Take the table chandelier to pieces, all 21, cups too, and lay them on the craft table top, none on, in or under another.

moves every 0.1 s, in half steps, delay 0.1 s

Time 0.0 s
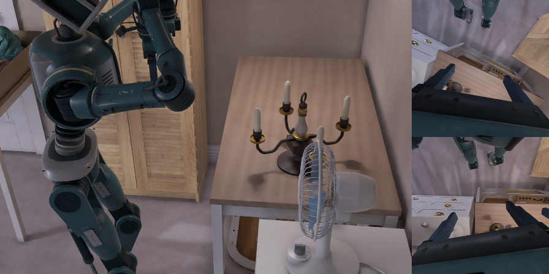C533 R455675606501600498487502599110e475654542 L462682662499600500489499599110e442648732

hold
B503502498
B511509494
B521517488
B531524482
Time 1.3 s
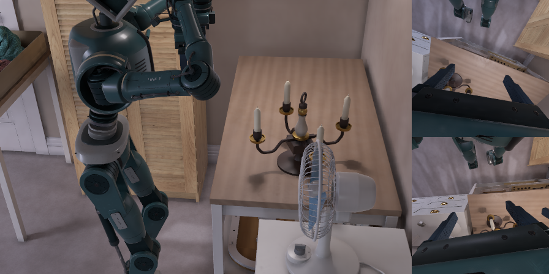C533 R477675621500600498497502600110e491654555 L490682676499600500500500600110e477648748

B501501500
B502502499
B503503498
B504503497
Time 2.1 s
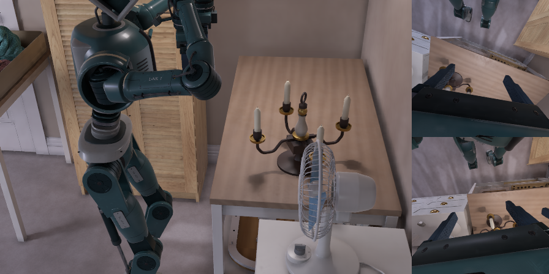C533 R479675622501600498498502600110e492654556 L493682677499600500501500600110e480648749

B506505496
B507506496
B508506495
B508506495
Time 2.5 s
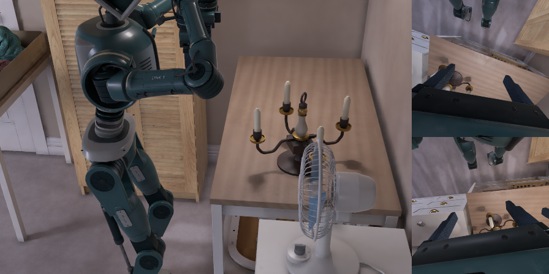C533 R481675623501600498499502600110e494654557 L496682678499600501502499600110e484648750

B508506495
B508507496
B509507495
B509507495
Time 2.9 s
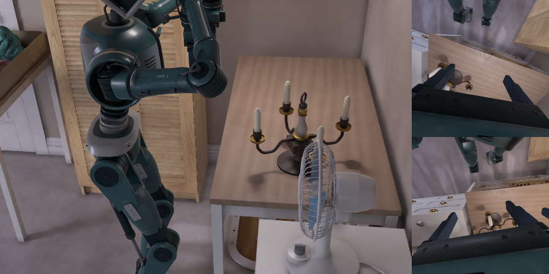C533 R485675626500600498501502600110e497654559 L501682680499600501504500600110e491648753

B509507495
B508507495
B508507495
B508506495
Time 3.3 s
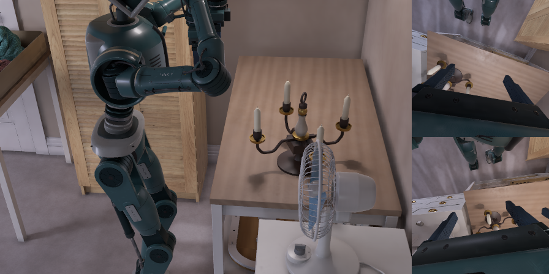C533 R488675627500600498503502600110e499654561 L505682682499600501505500600110e496648754

B508506496
B508506496
B507506496
B507506496
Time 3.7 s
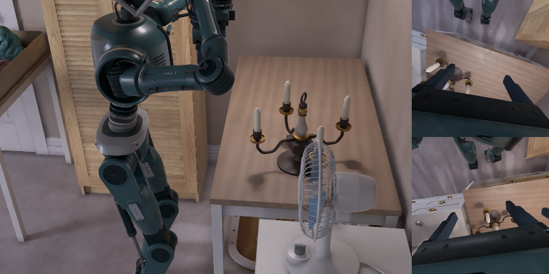C533 R492675629500600498504502600110e501654563 L509682683499600501506500600110e501648756

B506505496
B506505496
B505504497
B505504497
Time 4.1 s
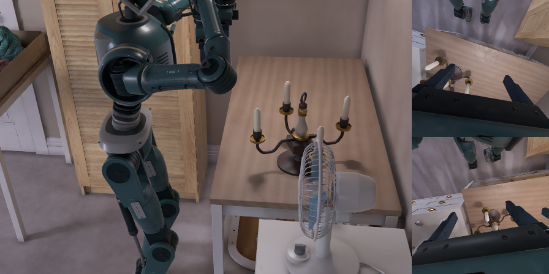C533 R494675630500600498505502600110e503654563 L511682684499600501508499600110e503648757

B504503498
B503503498
B502502499
B502501499
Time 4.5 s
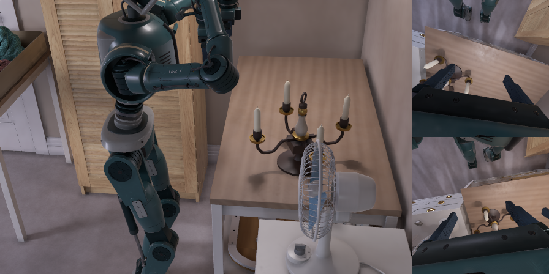C533 R495675631500600498506502600110e504654564 L513682685499600501508500600110e506648758

hold
hold
hold
hold
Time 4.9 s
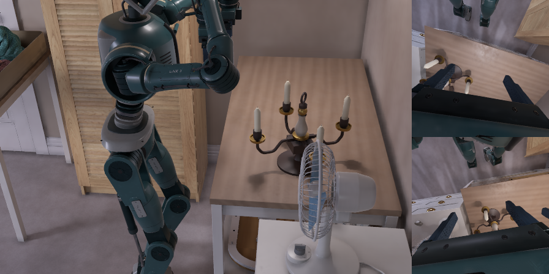C533 R496675631500600498506502600110e504654564 L514682685499600501508499600110e507648758

hold
hold
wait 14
R502502499500500500496 L502502499500500500496
R512510499499498498500e493498489 L514508496499502496500
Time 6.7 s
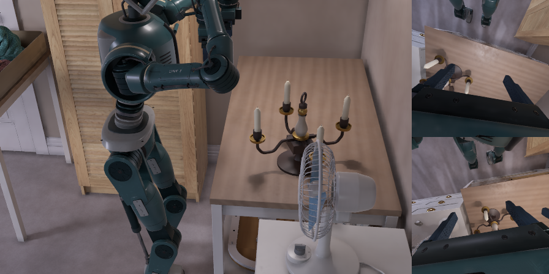C533 R496675631500600498506502600109e504654564 L514682685499600501508500600106e507648758

R524524496499496496489e486496481 L531518493498504494492
R540540495500494494500e484498471 L553532490499508490500
R555554495500492494491e481500470 L569544487498510486492
R564562493502490491500e477496469 L579550485497510482500
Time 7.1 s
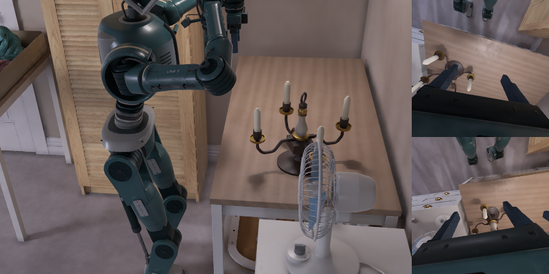C533 R503683630504600498501502600090e501653560 L524688683506600499513500599090e509651756

R568564490502488491491e477494469 L585554485497510482491
R567562488501488489500e487508477 L586552483495512481500
R567562486501490489491e496528485 L584552481495512481491
R567562488499490490500 L586552481497512482500
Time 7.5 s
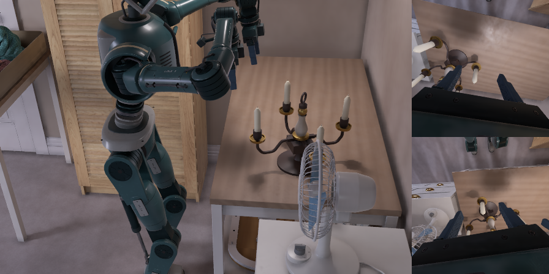C533 R518696628511599499493501600072e498655555 L542699679519598496521500598072e512658754

R567562488500490492494 L585552479497512482494
R558556492502490491500 L576546483497510482500
R548548495502492491500 L563536487496508485500
R532532497 L543524492497506490500
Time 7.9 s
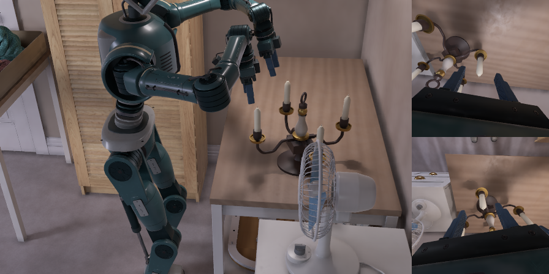C533 R530708626516599501486502599066e499663553 L557709676529595492528499596066e514664751

R522520498499498496500 L529516494498504492500
R510510499499498498500 L515508496
R502504499500498500503 L503502497499500498503
R500500500
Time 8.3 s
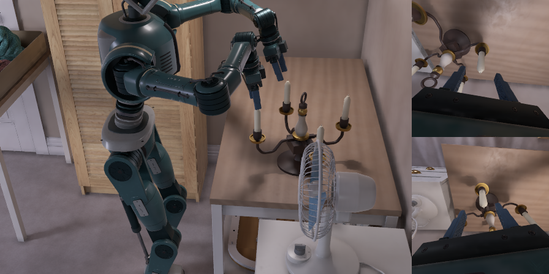C533 R533711625518598501485502599067e499664554 L561711675532594491530499595069e515665750

R500498500500500500496 L500498500500500500495
hold
hold
L500500500500500500505
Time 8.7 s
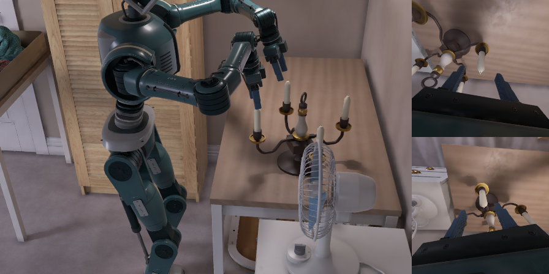C533 R533711625517598501485502599063e499664554 L561711675532594491530499595069e515665750

hold
hold
L504516499
L510534497e503508495
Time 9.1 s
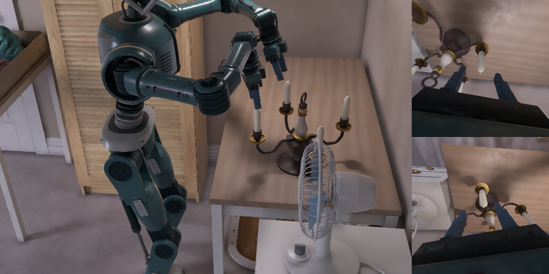C533 R533711625518598501485502599063e499664554 L562711675532594491530499595064e515665750

L515548496
L519554495
L519558495
L517556495
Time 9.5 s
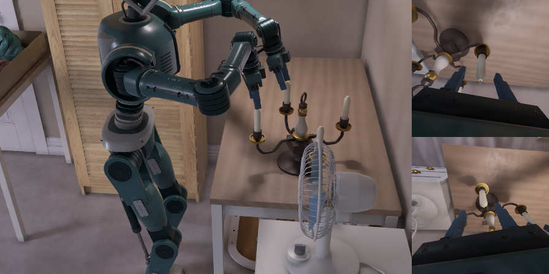C533 R533711625518598501485502599063e499664554 L565722674532594491530499595064e516669749

L514542496
L508528498
L504512499
hold
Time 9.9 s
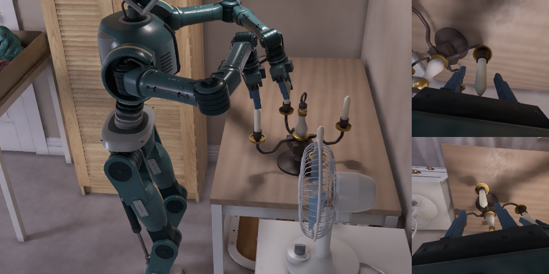C533 R533711625518598501485502599063e499664554 L567730673532594491530499595064e517674747

hold
L500500500500500500496
hold
L500500500500500500496
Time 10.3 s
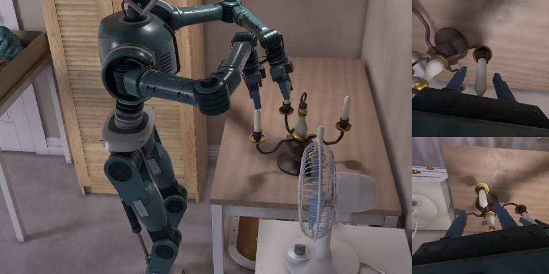C533 R533711625518598501485502599063e499664554 L567730673532594491530499595060e517674747

hold
L500500500500500500496
hold
L500500500500500500496
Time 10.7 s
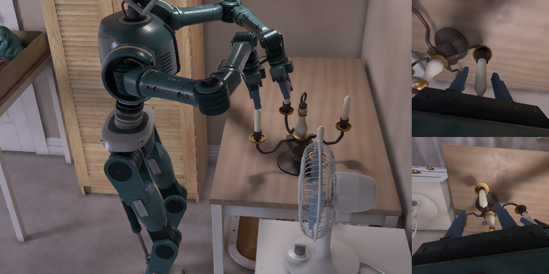C533 R533711625518598501485502599063e499664554 L567730673532594491530499595052e517674747

hold
L500500500500500500496
hold
L500500500500500500496
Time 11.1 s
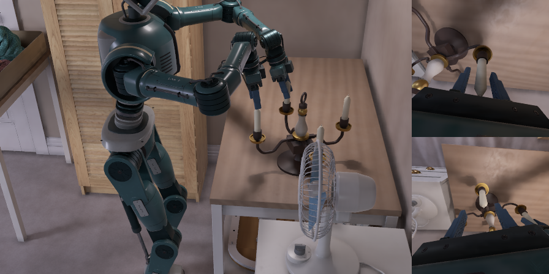C533 R533711625518598501485502599063e499664554 L567730673532594491530499595044e517674747

hold
L500500500500500500496
hold
L500500500500500500496
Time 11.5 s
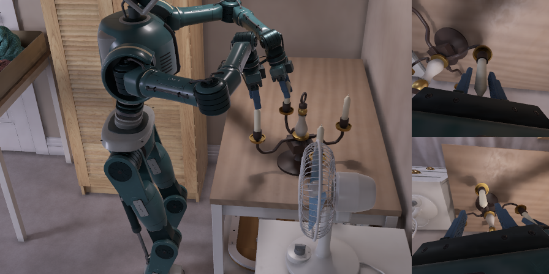C533 R533711625518598501485502599063e499664554 L567730673532594491530499595036e517674747

hold
L500500500500500500496
hold
L500500500500500500496
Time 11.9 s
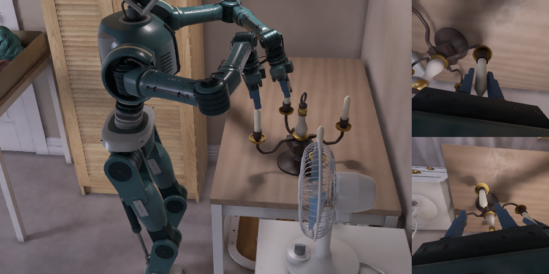C533 R533711625518598501485502599063e499664554 L567730673532594491530499595028e517674747

hold
L500500500500500500496
hold
L500500500500500500496
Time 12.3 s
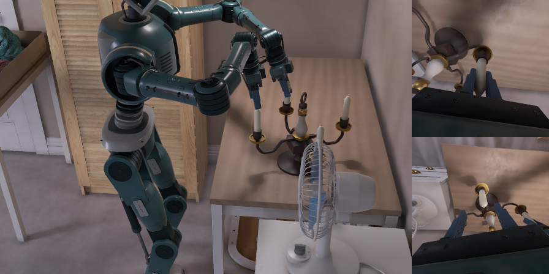C533 R533711625518598501485502599063e499664554 L567730673532594491530499595021e517674747

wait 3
L500498500
L500496500
L500494500
L500494500
L500494500500500500506
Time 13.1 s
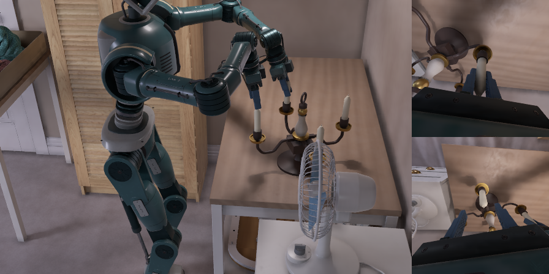C533 R533711625518598501485502599063e499664554 L567729673532594491530499595021e517674747

L500494500
hold
hold
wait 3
L500492500
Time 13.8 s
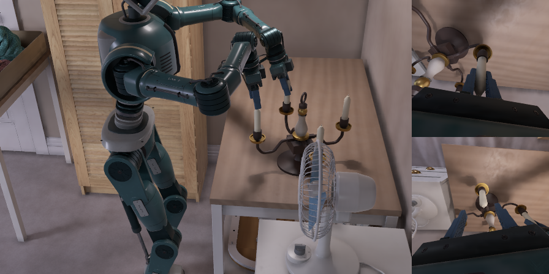C533 R533711625518598501485502599063e499664554 L567728673532594491530499595021e517673747

L500484500
L500474500
L500468500
L500464500
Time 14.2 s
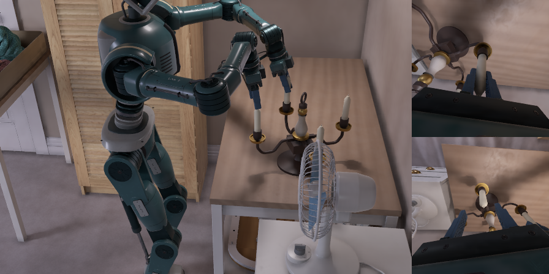C533 R533711625518598501485502599063e499664554 L567723673532594491530499595021e517671747

L502466499e499476498
Re499496498 L502474499e499480498
L500482500
hold
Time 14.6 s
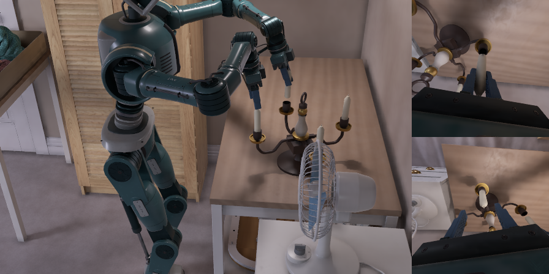C533 R533711625518598501485502599063e499664554 L568717673532594491530499595021e517667747

hold
hold
L500498500
hold
hold
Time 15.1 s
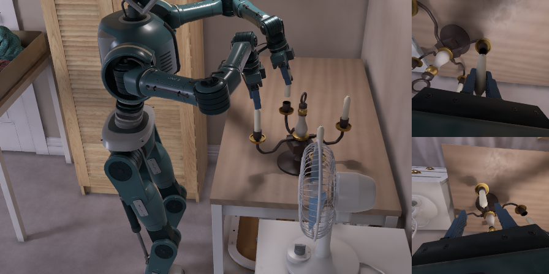C533 R533711625517598501485502599063e499664554 L568717673532594491530499595021e517668747

L507502511500498500500
L515504523500496500500
L523506537500494500500
L530506550500494500500
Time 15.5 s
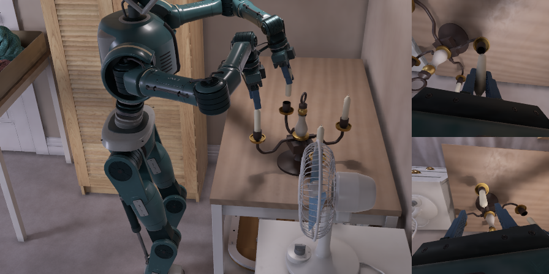C533 R533711625518598501485502599063e499664554 L570718676532594491528499596021e516668749

L538508562500492500500
L547508574500488500500
L551508579500488500500
L553506579499488498500
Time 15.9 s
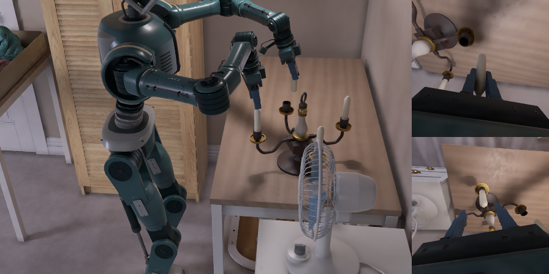C533 R533711625518598501485502599063e499664554 L578719690532594494521499598021e513670754

L548514576499488498500e490502515
L541528567500490500500
L533546553
L527564538502498499500
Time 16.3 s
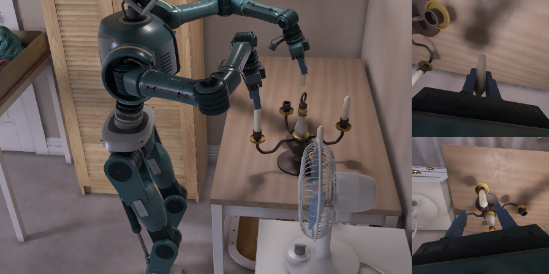C533 R533711625518598501485502599063e499664554 L588724706533594496514500599021e512672757

L522580529502498499500
L518586522
L513588517
L509586512e503532487
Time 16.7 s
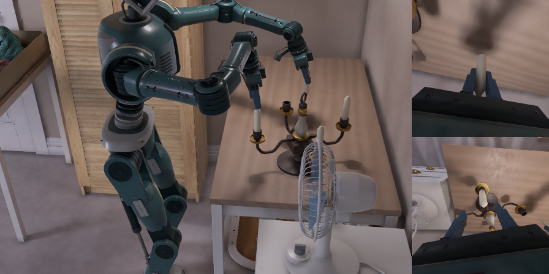C533 R533711625518598501485502599063e499664554 L593741712533594497513499599021e512681755

L504578505
L500568500
L500556500
L502544501
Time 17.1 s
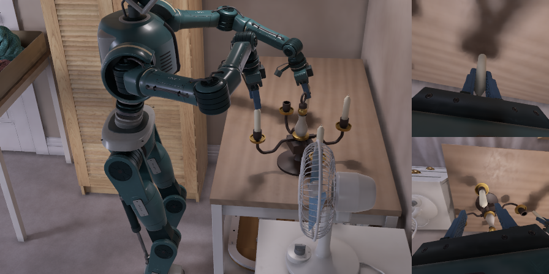C533 R533711625518598501485502599063e499664554 L594755713533594497513499599021e512686753

L500530500
R500500500 L500520500
L500510500
hold
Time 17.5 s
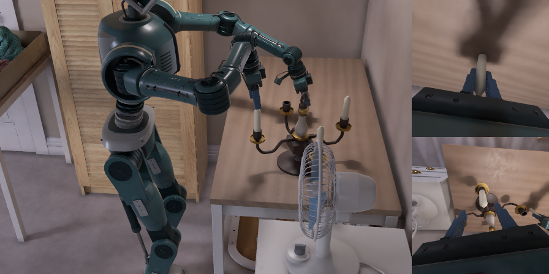C533 R533711625518598501485502599063e499664554 L594763713533594497513499599021e513690751

hold
hold
L500502500
L501506502
L500510500
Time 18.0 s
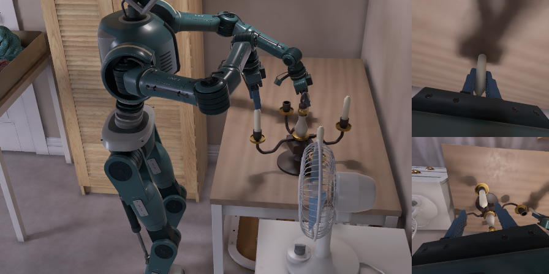C533 R533711625518598501485502599063e499664554 L594764713533594497513499599021e513690751

L499512498
L498512499
L498510501
L501508502
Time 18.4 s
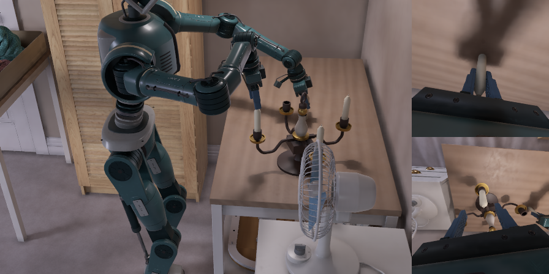C533 R533711625518598501485502599063e499664554 L594766713533594497513499599021e513691750

hold
hold
L499508502500500500533
hold
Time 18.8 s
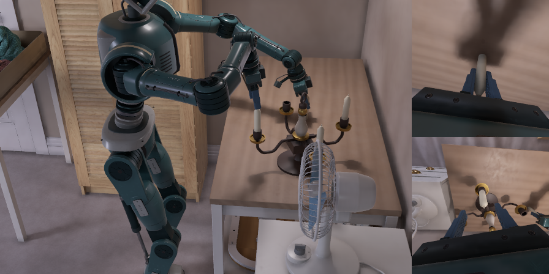C533 R533711625518598501485502599063e499664554 L594766713533594497513499599026e513691750

hold
hold
L500500500
hold
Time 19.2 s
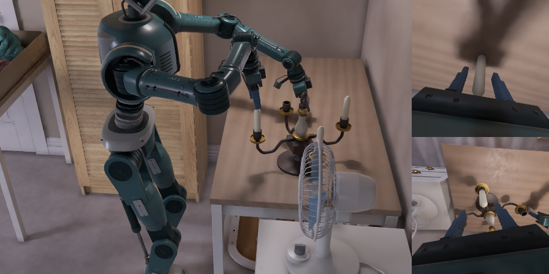C533 R533711625518598501485502599063e499664554 L594767713533594497513499599054e512692750

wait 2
L498488499
L496472499
L494454500
L491440498e498466521
